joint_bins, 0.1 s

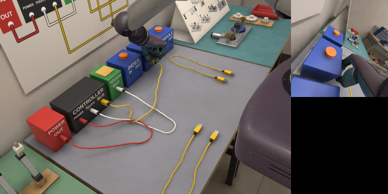R joints 28 80 40 65 89 -74 -46, 633 -196 848, 3 -4 -100, -11 -99 4, 8, tips 13 35 124, 24 58 126, 6 59 125, -10 43 56, -22 42 51. Torso joints 789. Base. Camera 43 451 1394, 55 -54 -64, -75 -66 -8

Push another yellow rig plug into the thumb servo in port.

128 128 128 128 128 128 128 0 128 128 128 128 128 128 128 128 128 128 128 128 128 128 128 128 128 128 128
